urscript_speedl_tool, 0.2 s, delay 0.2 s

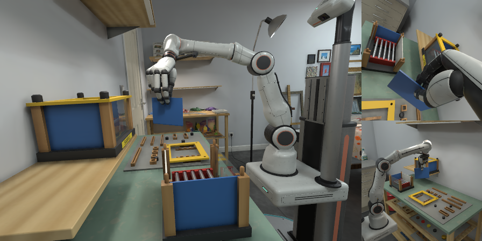R -65 47 769, -4 100 -4, -38 -6 -92, 0, tips 22 55 176, 33 76 177, 8 73 178, -14 61 79, -31 59 72. Base. Camera 342, -1 18 98, 100 5 0

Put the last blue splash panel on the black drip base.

speedl(in_tool([0.120, 0.147, 0.006, -0.01, 0.03, -0.59]), a=5)
rq_move(255)
set_thumb([0.000, 0.000, 0.000])
set_index([0.000, 0.000, 0.000])
set_middle([0.000, 0.000, 0.000])
set_ring([0.000, 0.000, 0.000])
set_little([0.000, 0.000, 0.000])
set_base([0.000, 0.000, 0.00])
